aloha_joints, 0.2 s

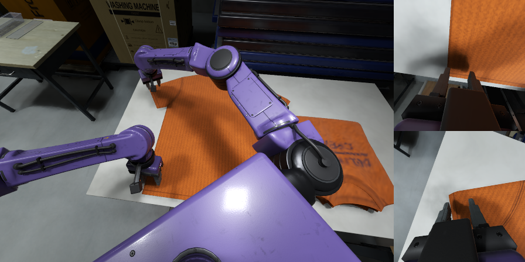R joints 98 12 57 49 -60 -65 61, 729 -150 44, 38 -4 -93, -11 -99 0, 44. L joints 98 24 74 123 -47 -100 88, 286 47 44, -20 16 -97, -63 -77 0, 44. Torso joints 685. Base. Head -32 60. Camera 107 -35 584, 42 -26 -87, -52 -85 0
[1.713, 0.415, 1.289, 2.150, -0.821, -1.748, 1.529, 0.47, 1.711, 0.205, 0.987, 0.847, -1.046, -1.130, 1.060, 0.47, 0.685, 0.000, 0.000, 0.000, -0.550, 1.049]

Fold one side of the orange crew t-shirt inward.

[1.673, 0.410, 1.266, 2.142, -0.881, -1.727, 1.523, 0.47, 1.683, 0.194, 0.975, 0.830, -1.059, -1.097, 1.052, 0.47, 0.685, 0.000, 0.000, 0.000, -0.549, 1.049]
